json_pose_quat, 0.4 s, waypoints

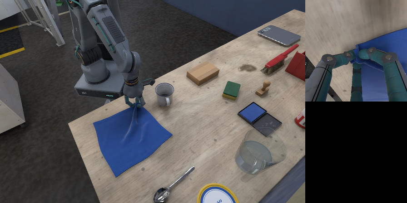R 310 338 18, 0 0 -100, 100 0 0, 5, tips 0 -8 146, 12 7 143, -8 7 147. Camera 810 558 662, -62 -17 -76, -19 98 -6
{"arm": {"position": [0.310, 0.338, 0.018], "rotation": [0.001, 0.707, 0.707, 0.000], "gripper": 0.005, "thumb": [0.000, -0.008, 0.146], "index": [0.012, 0.007, 0.143], "middle": [-0.008, 0.007, 0.147]}}

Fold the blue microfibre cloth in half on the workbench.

{"arm": {"position": [0.319, 0.333, 0.041], "rotation": [-0.011, 0.726, 0.687, -0.013], "gripper": 0.011, "thumb": [0.000, 0.013, 0.133], "index": [-0.004, -0.003, 0.132], "middle": [0.018, -0.011, 0.126]}}
